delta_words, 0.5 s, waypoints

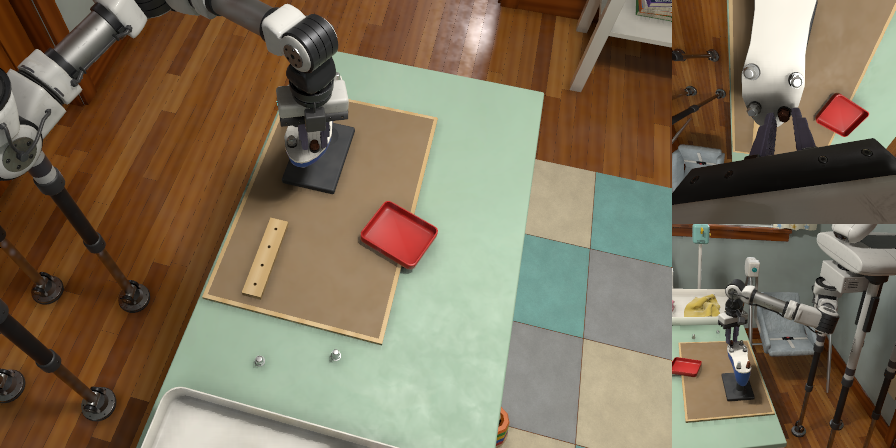R -35 868 689, 0 100 0, 99 0 14, 23. Camera 1051, 0 86 51, 100 0 0

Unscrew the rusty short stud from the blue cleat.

R down 1 cw 66
